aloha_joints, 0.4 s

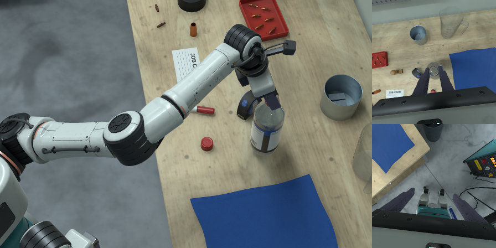R joints 124 2 -78 73 120 -110 80, 371 42 1232, 0 0 -100, 0 -100 0, 128. L joints 120 10 91 68 71 78 147, 442 673 1147, 23 25 -94, 74 -68 0, 29. Torso joints 379. Camera 734 -86 2396, -29 41 -87, 83 56 -2
[2.100, 0.181, 1.591, 1.193, 1.235, 1.356, 2.564, 0.23, 2.160, 0.028, -1.368, 1.272, 2.102, -1.916, 1.400, 1.00, 0.379]

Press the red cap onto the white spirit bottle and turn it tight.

[2.119, 0.149, 1.595, 1.249, 1.239, 1.349, 2.496, 0.18, 2.160, 0.034, -1.367, 1.281, 2.103, -1.914, 1.403, 1.00, 0.380]
